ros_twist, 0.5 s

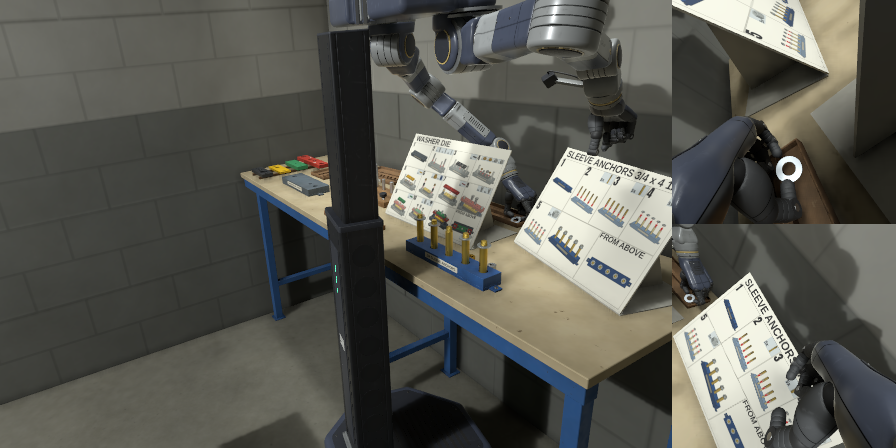R 384 -250 315, 0 0 -100, 87 50 0, 22, tips 17 21 107, 17 73 108, 6 44 74, -10 40 66, -22 40 60. L 462 154 10, 0 -1 -100, -25 97 -1, 17, tips 17 -25 106, 17 -70 107, 6 -44 74, -10 -40 66, -21 -39 59. Base. Camera -399 -1125 595, 19 92 -35, 97 -24 -8

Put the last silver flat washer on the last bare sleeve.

right_twist: {linear: {x: 0.000, y: 0.001, z: 0.000}, angular: {x: 0.00, y: 0.00, z: 0.00}}
right_gripper: {position: 0.022}
right_thumb: {thumb_x: 0.000, thumb_y: 0.000, thumb_z: 0.000}
right_index: {index_x: 0.000, index_y: 0.000, index_z: 0.000}
right_middle: {middle_x: 0.000, middle_y: 0.000, middle_z: 0.000}
right_ring: {ring_x: 0.000, ring_y: 0.000, ring_z: 0.000}
right_little: {little_x: 0.000, little_y: 0.000, little_z: 0.000}
left_twist: {linear: {x: 0.000, y: 0.001, z: 0.000}, angular: {x: 0.00, y: 0.00, z: 0.00}}
left_gripper: {position: 0.014}
left_thumb: {thumb_x: 0.000, thumb_y: -0.003, thumb_z: 0.000}
left_index: {index_x: 0.002, index_y: 0.006, index_z: -0.001}
left_middle: {middle_x: 0.000, middle_y: 0.000, middle_z: -0.003}
left_ring: {ring_x: 0.000, ring_y: 0.000, ring_z: -0.004}
left_little: {little_x: 0.000, little_y: -0.001, little_z: -0.002}
cmd_vel: {linear: {x: 0.000, y: 0.000}, angular: {z: 0.000}}
